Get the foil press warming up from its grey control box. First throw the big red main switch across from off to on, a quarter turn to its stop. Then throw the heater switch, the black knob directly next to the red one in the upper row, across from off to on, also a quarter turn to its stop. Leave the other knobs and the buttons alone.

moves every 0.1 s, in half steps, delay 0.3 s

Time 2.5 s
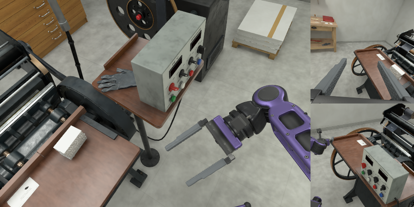C556 R503622289416533457451486586080e571586231

hold
R504504512503506503500
R507512533507514509500
R511520554511522515500
R516526575515526517500
R519530583518528515500
R522532586519530516500
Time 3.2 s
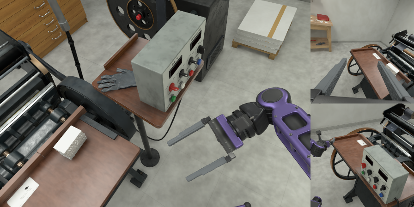C556 R504625296410529467461479590080e571586232

R522532586520530514500
R522532586521528512500
R520530585522528511500
R518530586522530511500
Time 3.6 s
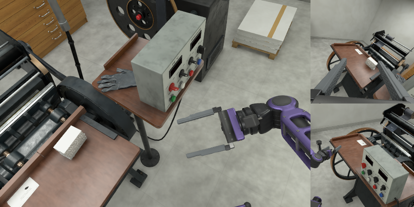C556 R509632315402520491484463591080e575587238

R518532586520530508500
R518532586521532506500
R513528587521532506500
R507526586522530504500
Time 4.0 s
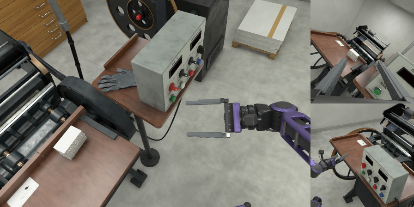C556 R513639334402512515507448585080e579590247

R500526584521528502500
R491520574519526501500
R484514558516522502500
R480508540513516501500
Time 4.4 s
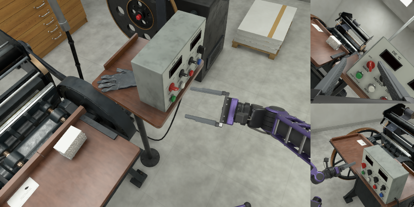C556 R515645353408504538526435572080e582593256

R483502521506510500500
hold
R497498501500502500500
hold
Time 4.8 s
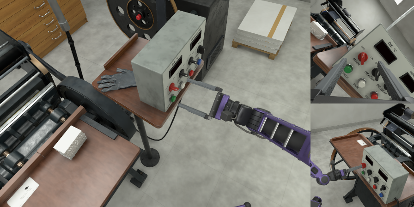C556 R511647362413500549535429562080e582596261

hold
hold
R483500511500502500460
R466502521500506500460
R468502522500504500460
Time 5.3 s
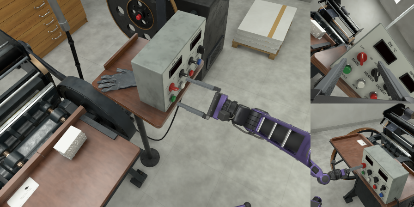C556 R511647363413500550536429561080e581596261

R479500515500502500460
R490500509500502500460
R496500500500500500464
R501500498495500502500
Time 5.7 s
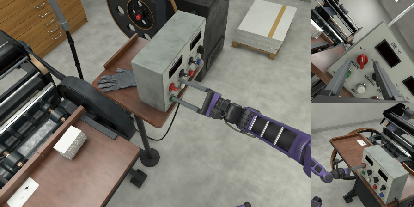C556 R505647366415500552537429560043e580597264

R502500501486500508500
R502500501469500518500e513502501
R502500501452500529500
R502500501433500540500
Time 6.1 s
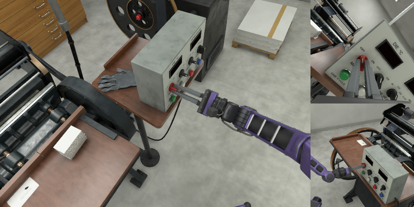C556 R504647367415500552538432562010e580597264

R502500501419500548500
R502500501415500553500
R502500501412500554500
R502500501416500549500
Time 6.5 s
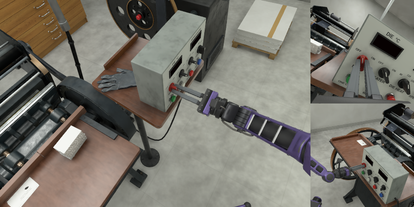C556 R504647367415500552551474582010e582598265

R502500501424500546500
R502500501441500535500
R502500501457500526500
R502500501475500514500
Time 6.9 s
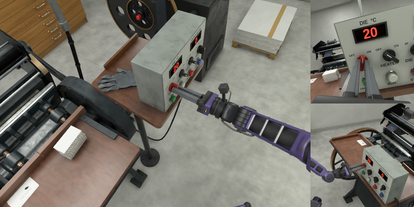C556 R504647367415500553547547575010e585598265

hold
hold
R505500498497500501531
R510500495500500500500
